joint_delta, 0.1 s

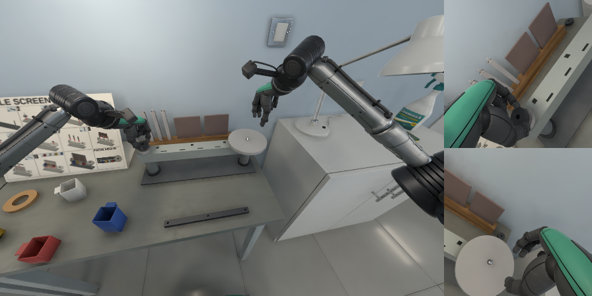R joints 79 47 -47 104 52 -92 43, 594 -205 242, 0 0 -100, 100 -2 0, 42, tips 15 18 124, 24 76 125, 6 76 125, -10 40 66, -21 39 60. L joints 65 47 -43 102 57 -76 18, 599 194 158, 0 1 -100, -93 36 0, 15, tips 18 -28 124, 14 -71 125, 7 -45 63, -10 -43 56, -22 -42 51. Torso joints 182. Base. Head -8 30. Camera 179 -13 493, 74 -12 -66, -14 -99 3

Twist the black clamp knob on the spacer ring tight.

R500500500500500500500501t500500500i500500500m501500500r500500500l500500500 L500501510473565520391486t497489497i502512497m500500500r500501500l500500500 B500500500
